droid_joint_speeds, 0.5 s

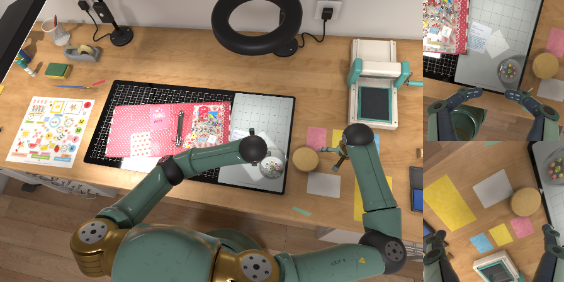R joints 59 68 -52 91 77 -94 -47, 400 -357 148, 0 0 -100, 41 91 0, 83, tips 0 -61 89, 0 61 90. L joints 62 -9 -63 90 35 -116 173, 378 -115 165, 27 5 -96, 18 -98 0, 23, tips 0 18 84, 0 -17 85. Torso joints 354. Camera 69 -181 1005, 36 22 -91, 20 -97 -15

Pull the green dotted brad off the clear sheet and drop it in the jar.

done
